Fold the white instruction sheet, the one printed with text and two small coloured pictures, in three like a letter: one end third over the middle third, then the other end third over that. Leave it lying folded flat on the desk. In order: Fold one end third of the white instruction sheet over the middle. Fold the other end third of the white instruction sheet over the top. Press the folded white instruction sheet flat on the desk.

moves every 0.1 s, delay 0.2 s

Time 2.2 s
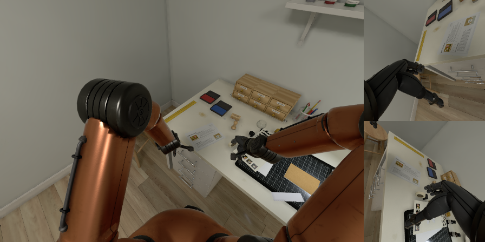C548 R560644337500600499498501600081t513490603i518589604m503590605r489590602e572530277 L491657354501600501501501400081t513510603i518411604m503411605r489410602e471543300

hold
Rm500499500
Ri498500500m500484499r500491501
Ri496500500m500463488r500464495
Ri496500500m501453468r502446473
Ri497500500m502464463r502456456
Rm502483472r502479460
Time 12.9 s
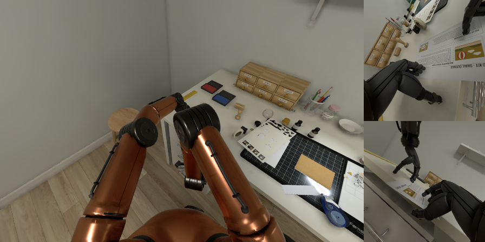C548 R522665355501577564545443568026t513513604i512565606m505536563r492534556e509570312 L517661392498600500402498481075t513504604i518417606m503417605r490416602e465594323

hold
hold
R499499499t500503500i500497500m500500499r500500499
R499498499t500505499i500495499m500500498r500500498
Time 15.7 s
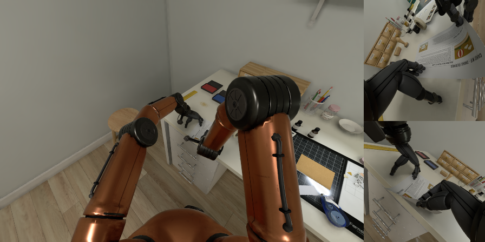C548 R525654359478593528554488583000t512534606i514545606m505536562r492534555e534543303 L517661392498600500402498481075t513504604i518417606m504417605r490416602e465594323

R508496513485500511500r500500498
R509497513484500510500t501508498m500500498r500500498
R509499514484500510500m500500498r500500498
R508501514485500511500r500501498
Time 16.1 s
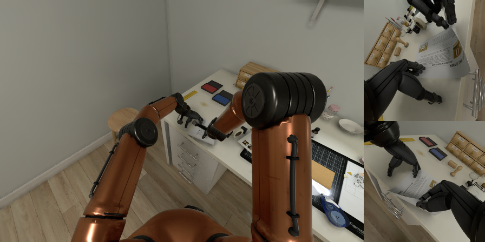C548 R528651364461592504554520582000t512533605i514544606m505537559r492534553e541540301 L517661392498600500402498481075t513504604i518417606m503417605r490416602e465594323

R509502514484500511500
R509503513484499510500 Lm500499501
R507505511486499509500
R506506510488500508500
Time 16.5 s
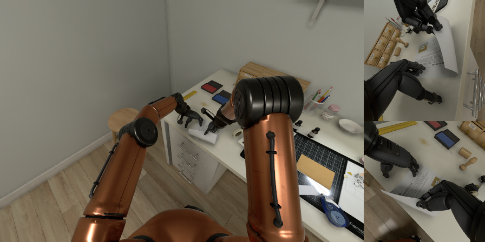C548 R532651370448583483549546574000t512534605i514545606m505537558r492535551e538544305 L517661392498600500402498481075t513504604i518417606m503417605r490416602e465594323

R506507509489500507500
R506507509491500506500
R504505506500500501500t501505498i501496499m500500501r500499501
R502503503509500494500t501500499i500501500m500500503r500499503
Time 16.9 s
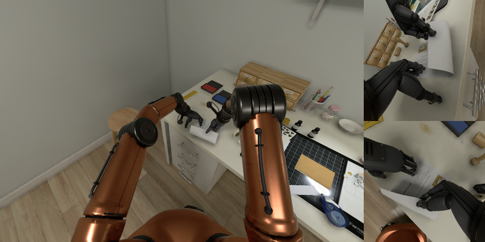C548 R534654373439573468542564564000t512534605i514545606m505537558r492535551e540554312 L517661392498600500402498481075t513504604i518417606m503417605r490416602e465594323

R500501502513500491500t500494499i499505499m500500504r500499504
R501502502514500491500t500496499i499504499m500500504 Lm500498500
R502503502514500491500t500491499i499509499r500500502
R502503502514501491500t500492499i499506500m500500501
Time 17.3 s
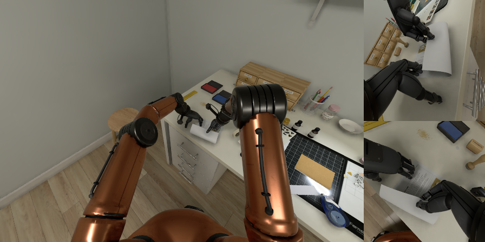C548 R535655375445580478547552571000t512531605i514547605m505536561r492534554e540553312 L517661392498600500402498481075t513504604i518417606m503417606r490416602e465594323

R501503502514500491500t500491500i499507501
R501503502513500491500t501490500i500506501
R501502502514500491500t501492500
R501501501515500490500t501492500i500505500
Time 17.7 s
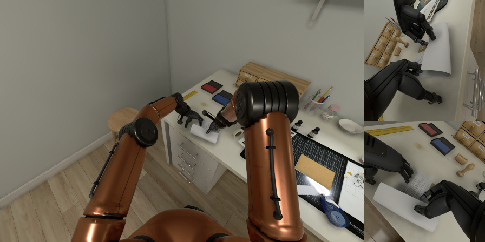C548 R536657377455589493552532579009t512523604i513553605m505537563r492534555e542549309 L517661392498600500402498481075t513504604i518417606m503416605r490416602e465594323

R502500500516501489500
R500500500515501490500t500497500
R499499501510500495500
R500500501t499501500
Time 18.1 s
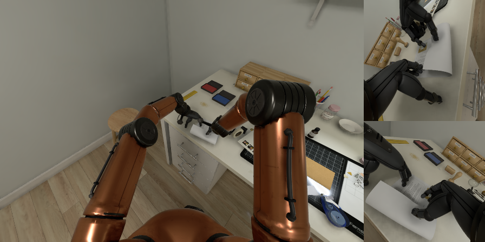C548 R537657377471594516555503583022t513513604i513560606m505537563r492534555e548549308 L517661392498600500402498481075t513504604i518417606m503417605r490416602e465594323

R501500501500500500500t499502501
Rt499503501 Lm499499501
Rt499503501
R500501500t500503500
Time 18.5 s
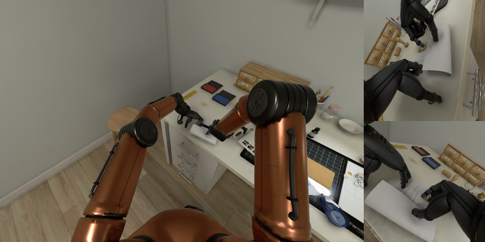C548 R537657378473594521555497584022t513514604i513560606m505537563r492534555e549550309 L517661392498600500402498481075t513504604i518417606m503417605r490416602e465594323

Rt500503500
Lm500499501
Rt500502500
hold
R499499500502497496500
R495498500507488483500t499501499
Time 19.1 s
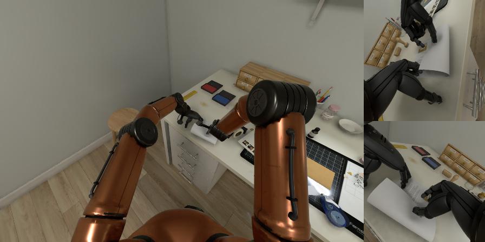C548 R537657378473594521555497583018t513518605i513560606m505537563r492534555e549550309 L517661392498600500402498481075t513504604i518417606m503417605r490416602e465594323

R492497500512479472500t499500499
R491497499516474470500
R492498499517471476500
R495500499515467488500t500499500e526512507
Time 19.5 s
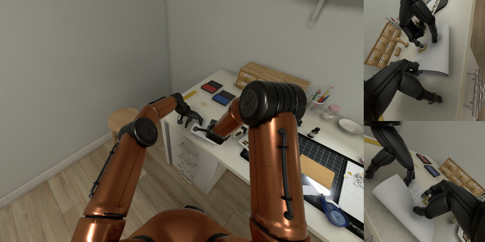C548 R536657378486596525543483589016t513519604i513560606m505537563r492534555e544550310 L517661392498600500402498481075t513504604i518417606m503417605r490416602e465594323

R496501499511464497500e544512505
R497500498505463501500
R496500499501463501500t500499501
R497501500496465498500
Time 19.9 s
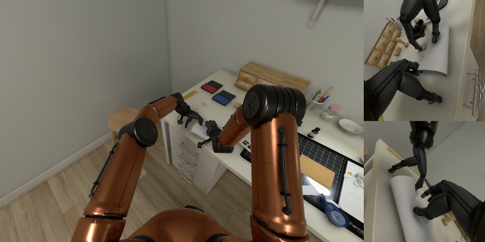C548 R533656378493589545486454588017t512519604i513560606m505537563r492534555e551555312 L517661392498600500402498481075t513504604i518417606m503417605r490416602e465594323

R498503500491467494500e513504499
R498505501485475489500e488498502
R496507502480486483500t501499500e468494504 Lm500499500
R496508504479494479500e459494504
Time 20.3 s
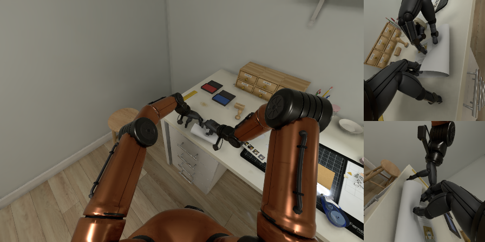C548 R530656377475591532442459571018t512518605i513560606m505537563r492534555e563557311 L517661392498600500402498481075t513504604i518417606m503417605r490416602e465594323

R498509504484498483500
R499510502491500490500
R500510501496501496500
R500510501498500498500
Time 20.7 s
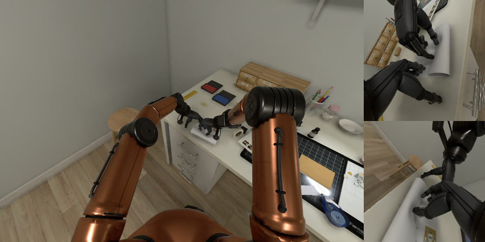C548 R530659377494600506427492568018t513518605i513560606m505536563r492534555e549556313 L518661392498600500402498481075t513504604i518417606m503417605r490416602e465594323

R500507500 Lm500499501
hold
Ri500501500
hold
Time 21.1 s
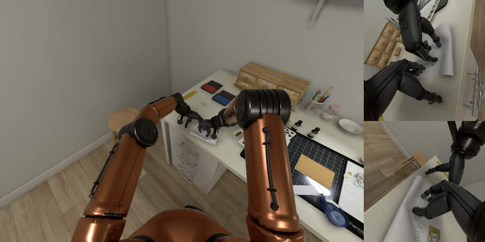C548 R530663378501600499427501568018t513517605i513560605m505536563r492534555e545558315 L517661392498600500402498481075t513504604i518417606m503417605r490416602e465594323

Rt499499500i500504500
R501503500499500501500 L498498500
R501503500497500502500t499498500i500504500 L496491502499499501500
R501503500495500505500i500504501 L490481506498493499500
R501503501492500507500i500505501 L485475507497486496500m500501500
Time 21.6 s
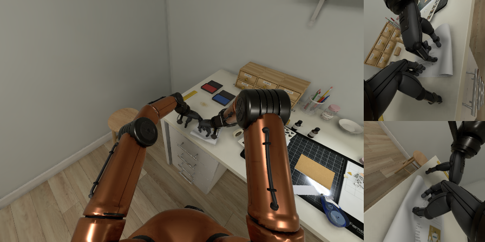C548 R530663378500600498427501568019t513517604i513560605m505536563r492534555e545558315 L517661392497600500402497481076t513504604i518417606m503416606r490416602e465593323

R501503501491500508500i499505501 L484482496498485494500
R501504501491500509500t499497500 L486491482500488494500
R501504500492500508500i499506500 L487496473501490494500
L486497468501490493500
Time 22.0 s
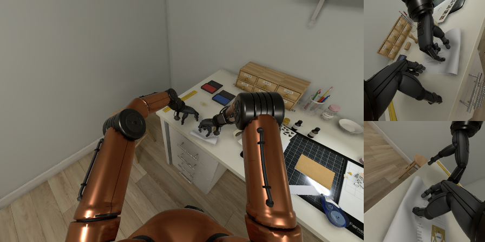C548 R530663378490599488427501568019t513517604i513560605m505536563r492534555e545562317 L511653392504600497407503463075t513504604i518417606m503416606r490416602e457584322

R500503499498500501500 L489499464501488492500
Ri499506501 L508505464502483493500
Rt499496501 L527512465503479495500
L536515465504477496500
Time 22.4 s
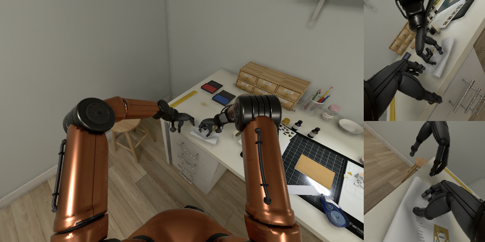C548 R531663378485597482427502568019t513518604i513562605m505536563r492534555e547565318 L507652378515599501416513448075t513504604i518417606m503417606r490416602e440570317

L531516469503478497500
Rt499496500 L516519480502487498500
L503521491
Ri500506500 L498517497
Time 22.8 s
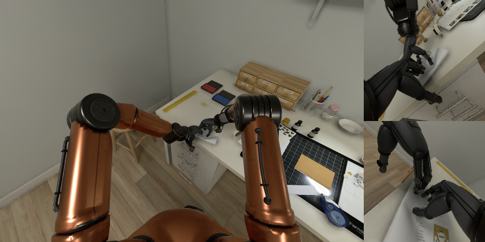C548 R530663378485597482427501568020t512517605i512562605m505536563r492534555e546565318 L520659364519598511437520425075t513504604i518417606m503417606r490416602e445565316

L499510498e495510503
L499507498e497507502
L500503499499500501500i500503500e502502501
Rt501503500i500498500m500500499 L504494498i500504501m500503500
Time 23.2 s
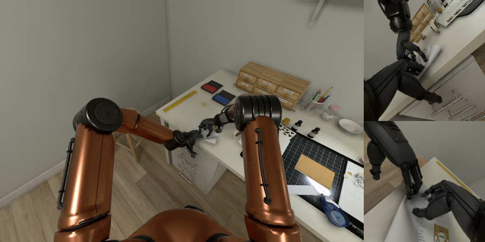C548 R530663378485597482427501569022t512516604i513563605m505536563r492534555e546565318 L520664363519597513438522424077t513504604i518414605m503415605r489416602e444571318

Rt501504500i500496500m500500498r500500498 L510487496i500505501
Rm500500497 L519487491m500503500
Rt500505500m500500497r500500497 L523494488i500501500m501500500
Ri500496500 L516504492i500499500m500499500
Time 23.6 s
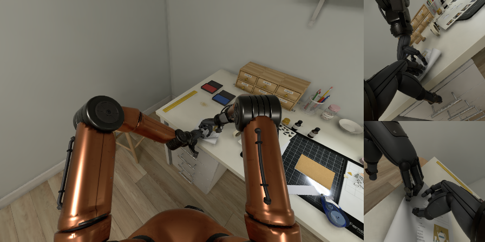C548 R530663378485597482427502568021t513516604i513562605m505536561r492534554e546565318 L523661361519598512438521424074t513504604i517418605m503417605r489416602e446568317

Ri500497500m500500498r500501498 L505512497m500499500
Rm500500499 L499513498
L498510498i500499500
Rt500502500m500500501r500500501 L499506498
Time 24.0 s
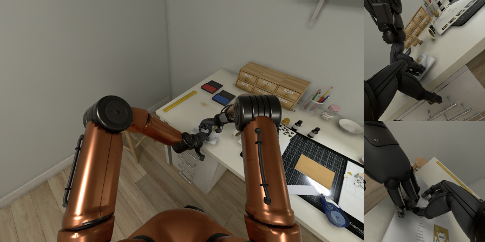C548 R530663378485597482427501568019t513518605i513561605m505537558r492534552e546565318 L528663358518598512438521424075t513504604i518417605m503417605r489416602e452568318

Rm500500502 L500502498i500502500
Rr500499502 L505494498
Ri500498500 L511487496i500504500m500502500
Rm500500501 L519487491i501503501m500502500
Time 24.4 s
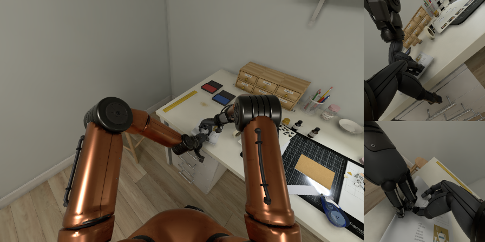C548 R530663378485597482427501569019t513518605i513561605m505536559r492535552e546565318 L528664358519597512438522424077t513504604i517414605m503415605r489416602e451570319

Rr500500501 L522493488i500501500m500501500
L515505492i500499500
L505513496
L499513499
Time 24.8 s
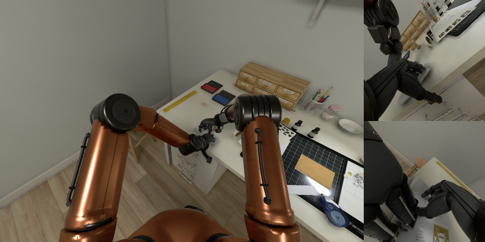C548 R530663378485597482427501568018t513518605i513562605m505536560r492534554e546565318 L536660354518598512438521424074t513504604i518418605m503417605r489416602e458566317

Rm500500501 L498509498
L499505498m500499500
L498502499
L496494503i500502501m500501501
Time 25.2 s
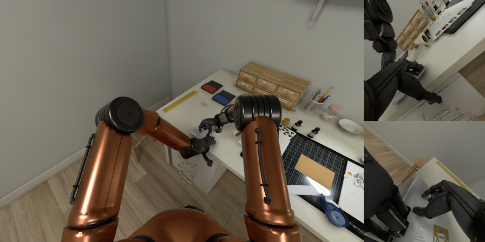C548 R530663378485597482427501568018t513518605i513561606m505536561r492534554e546565318 L536664353519597512438522424076t513504604i518416605m503416605r489416602e459569318

L490487509
L473488520e475492496
L456494528e461500498
L450497531
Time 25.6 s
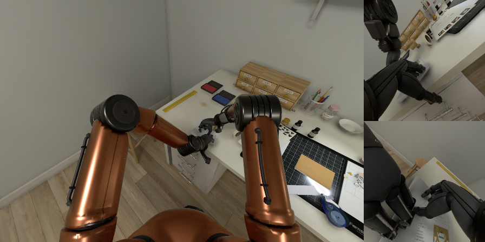C548 R530663378485597482427501568018t513518605i513561606m505536561r492534554e546565318 L534661355519598512438521424075t513504604i518417605m503416605r489416602e457567317

L455499528i500499500
L473507516
L490513504
L499513498
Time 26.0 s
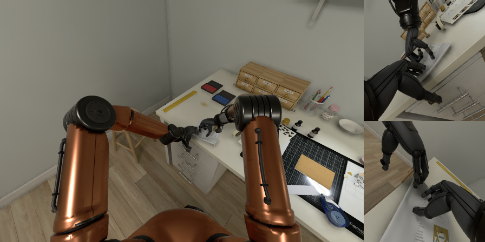C548 R530663378485597482427501568018t513518605i513561606m505536561r492534554e546565318 L513660368518598512438521424075t513504604i518417606m503417605r489416602e441567316

L499510497
Li500502500
Li500504500
Lm500503500
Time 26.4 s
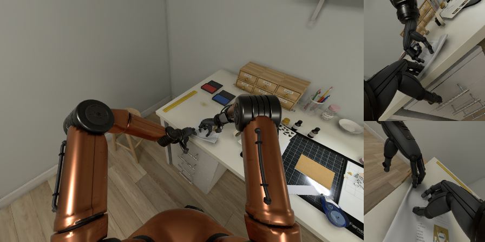C548 R530663378485597482427501568018t513518605i513561606m505536561r492534554e546565318 L512664368519597512438521424077t513504604i518414605m503415605r489416602e438572317

Li500506501m500504500
hold
Li500507501
R500502499 Li500507502m500504501
R500498499 Li500507502
R500494499 Li500507502m500505501
R500494500i500498500
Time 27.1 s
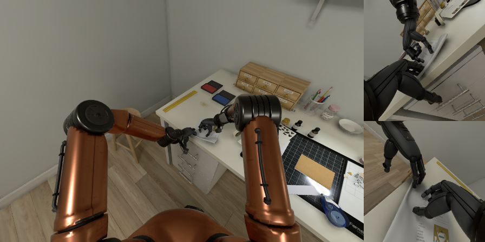C548 R530663378485597482427502568018t513518605i513561606m505536561r492534554e546565318 L512664368519597513438522425076t513504604i518415605m503416605r489416602e438572317

Rt500497500i500502500m500500501r500500501 Li500506501
hold
Rr500500501 Li500504501m500503501
hold
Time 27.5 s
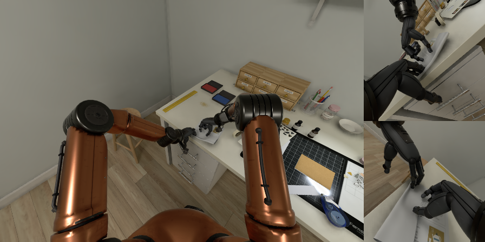C548 R530662377485597482427502568018t513518605i513561606m505536562r492534555e546564318 L512664368519597513438522425074t513504604i518419606m504417605r489416602e438572317

R499499500500500501500 Li500503501
R498496498500499504500 Li500502500
R497495497500498506500
R497498497498498505500
R498502497497498503500 Li499501500
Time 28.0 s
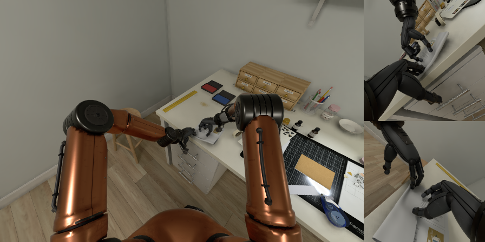C548 R530661377483597482427500568020t513516605i513562605m505536562r492534555e547564318 L512664368519597513438522425074t513504604i518419606m504417605r489416602e438572317

R499503498 L500500498m500502500
R499502499499499500500 L500495498
R500501500 L500489499i500500501
L503485497i501499500
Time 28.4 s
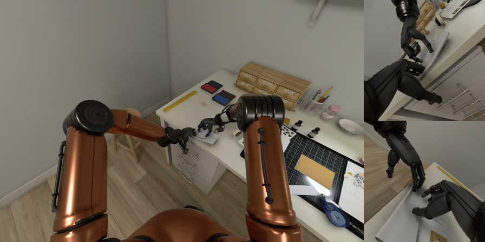C548 R529661376478595479425498566020t513516605i513562605m505536562r492534555e548565318 L512664368519597513438522424074t513504604i517419605m504418605r489416602e438572317

L512484485500502500500i501498500m500499500
L520487474500504500500m500498500
L521493476500503500500
L518498484
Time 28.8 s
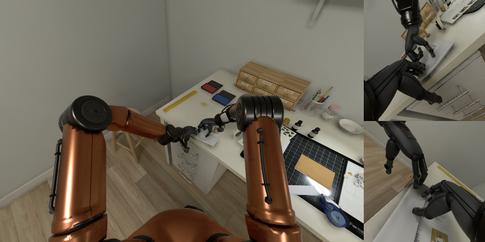C548 R529661376479595478425498566020t513516605i513562605m505536562r492534555e548566318 L513659366519598512438521424073t513504604i517418606m504419605r489416602e439566315

L511501492
hold
hold
L499500500
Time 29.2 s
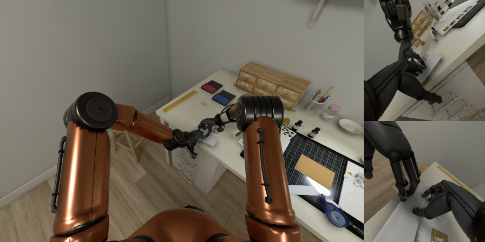C548 R529661376479595478425498566020t513516605i513562605m505536562r492534555e548566318 L521657357519598511435521427075t513504604i518417606m504417605r489416602e444563315

L499506499
L499511497
L499510498
L500507500
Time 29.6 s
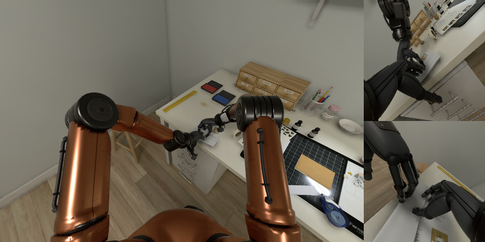C548 R529661376479595478425498566020t513516605i513562605m505536562r492534555e548566318 L521659357519598511435521427075t513504604i518417606m504417605r489416602e444564315

L501504502
L502504503
L503505504
L503507504
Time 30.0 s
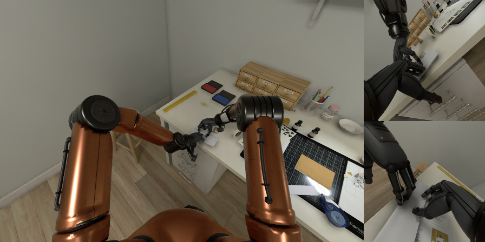C548 R529661376479595478425498566020t513516605i513562605m505536562r492534555e548566318 L521662357519598511435521427075t513504604i518417606m504417605r489416602e444567317

L501508502i500501500
L500507500
L500505500i500502500
Lm499501500
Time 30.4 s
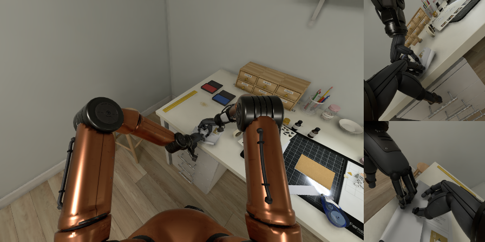C548 R529661376479595478425498566020t513516605i513562605m505536562r492534555e548566318 L522664359519597511435521427076t513504604i518416605m504416605r490416602e445570318

hold
Li500502500m499501501
Li500503500
hold
R500500500
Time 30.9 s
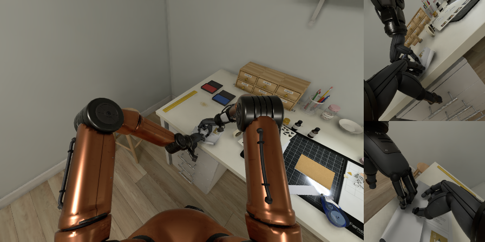C548 R529661376479595478425498566020t513516605i513562605m505536562r492534555e548566319 L522664359520597512435522427076t513504604i517416605m504417605r490417602e445571318

L500498499
L500492499
L504485496
L510481491i500499500e507482493
L519485484e515486495
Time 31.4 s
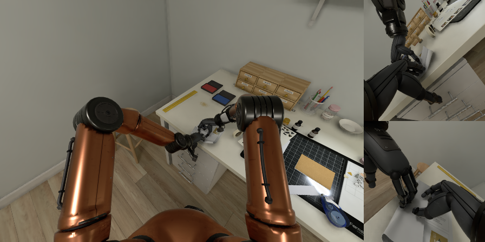C548 R529661376479595478425498566020t513516605i513562605m505536562r492534555e548566318 L522663358519597512435522427074t513504604i517419605m503417606r490416602e445569317

L527493478e523492498
L522498483i500499500e518497500
L509500493
hold
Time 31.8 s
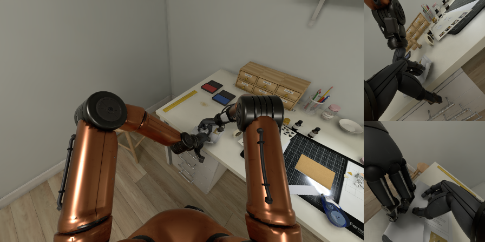C548 R529661376479595478425498566020t513516605i513562605m505536562r492534555e548566318 L530657352519598511435521427074t513504604i517418605m503417606r490416602e451563315

hold
L502504500
L504508500
L503509500
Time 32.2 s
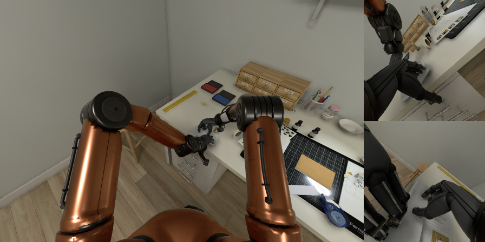C548 R529661376479595478425498566020t513516605i513562605m505536562r492534555e548566318 L532657350519598511435521427075t513504604i517417605m503417606r490416602e453563316

L501508501
L501507502
L501507502
L501509502
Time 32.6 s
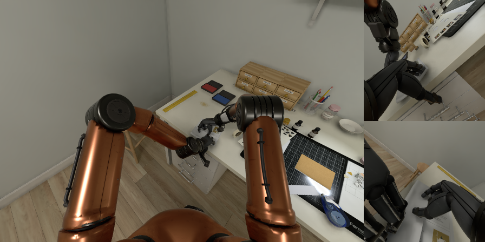C548 R529661376479595478425498566020t513516605i513562605m505536562r492534555e548566318 L533661350519598511435521427075t513504604i517417605m503417606r490416602e454566317

L501511501m501501500
L501507501
L500502500
L500496499m501502500
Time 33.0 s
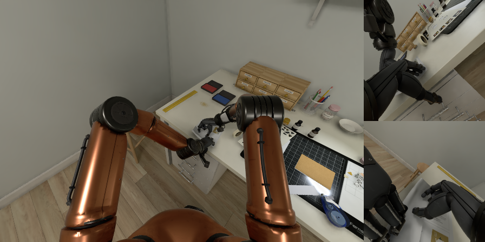C548 R529661376479595478425498566020t513516605i513562605m505536562r492534555e548566318 L534664352519597512435522427076t513504604i517417605m503416605r490417602e455570318

R500500500 L498489500
L491482503
L482479508
L469484517m499499500
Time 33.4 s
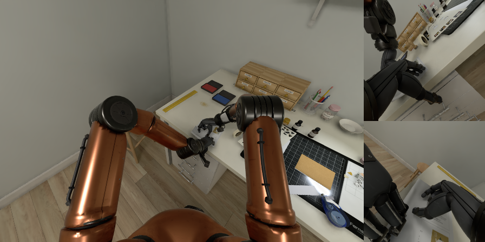C548 R529661376479595478425498566020t513516605i513562605m505536562r492534555e548566318 L533662351519597511435521427075t513504604i517417605m504417605r490417602e455568318

L460492523
L458499525
L464503523
L478508515
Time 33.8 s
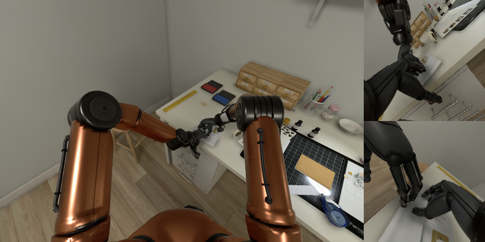C548 R528661376479595478425498566020t513516605i513562605m505536562r492534555e548566318 L524656357519598511435521427075t513504604i517417605m504417605r490417602e445563315

L492510505
L499510501
L500509501
L501508501
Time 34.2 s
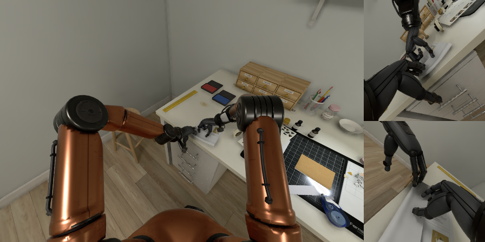C548 R529661376479595478425498566020t513516605i513562605m505536562r492534555e548566318 L511659365519598511435521427075t513504604i517417605m503417605r490417602e437566315

L501507502
L502508502
L502509502
L501506501
